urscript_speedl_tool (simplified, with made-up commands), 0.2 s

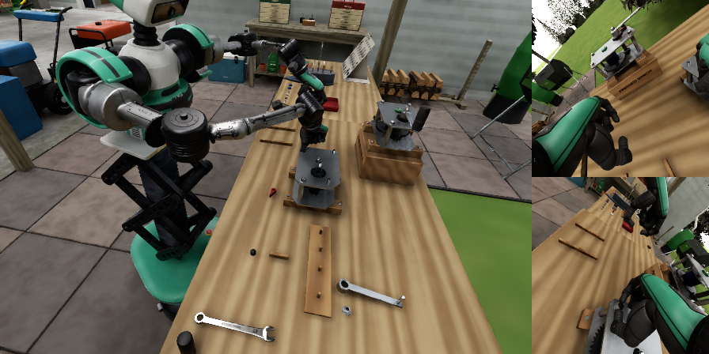R 163 485 774, 0 100 0, 43 0 90, 5, tips 18 32 107, 18 60 107, 6 44 71, -10 41 63, -21 40 57. L 195 425 980, 0 100 0, -100 0 10, 16, tips 17 -25 106, 17 -68 107, 6 -43 74, -10 -40 66, -21 -39 60. Base. Camera 1447, 3 62 78, 100 -5 0

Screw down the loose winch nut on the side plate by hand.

right: speedl(in_tool([0.002, -0.002, 0.001, 0.00, 0.00, 0.00]), a=5)
right: rq_move(222)
right: set_thumb([-0.007, -0.013, 0.002])
right: set_index([0.002, 0.018, 0.005])
right: set_middle([0.000, 0.000, 0.000])
right: set_ring([0.000, 0.000, 0.000])
right: set_little([0.000, 0.000, 0.000])
left: speedl(in_tool([0.000, 0.000, 0.000, 0.00, 0.00, 0.00]), a=5)
left: rq_move(212)
left: set_thumb([0.000, 0.000, 0.000])
left: set_index([0.000, 0.000, 0.000])
left: set_middle([0.000, 0.000, 0.000])
left: set_ring([0.000, 0.000, 0.000])
left: set_little([0.000, 0.000, 0.000])
set_base([0.000, 0.000, 0.00])
